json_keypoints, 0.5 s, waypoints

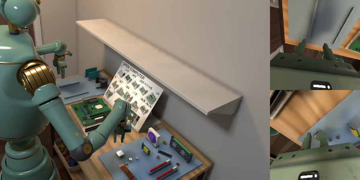R 392 -327 75, -1 0 -100, 85 -53 0, 26. L 384 360 131, 0 0 -100, 0 -100 0, 58. Base. Camera -188 -1030 964, 58 62 -53, 78 -62 11
{"right": {"points": [393.1, -326.6, 195.4, 372.9, -314.8, 75.4, 411.9, -339.3, 75.3]}, "left": {"points": [383.6, 359.7, 251.2, 383.5, 321.2, 131.1, 383.5, 399.0, 131.3]}, "base": [0.0, 0.0, 0.000]}

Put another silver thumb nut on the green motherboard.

{"right": {"points": [412.8, -389.9, 190.9, 389.6, -391.3, 70.9, 435.6, -389.6, 70.9]}, "left": {"points": [383.6, 359.8, 251.1, 383.5, 321.3, 131.0, 383.5, 399.1, 131.2]}, "base": [0.1, 0.2, 0.000]}
